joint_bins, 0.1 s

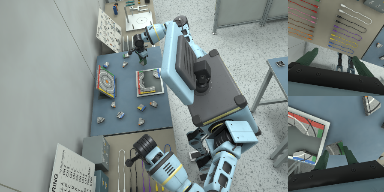R joints 77 103 -66 100 95 -77 -27, 325 -620 928, -1 0 -100, 43 -90 0, 48. L joints 143 54 -88 109 116 -108 59, 418 271 1172, -1 0 -100, 0 -100 0, 110. Torso joints 431. Base. Camera 372 616 2158, 1 -59 -80, -97 19 -15

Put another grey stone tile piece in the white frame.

126 129 129 141 125 131 168 89 128 128 128 128 128 128 128 255 128 128 128 128
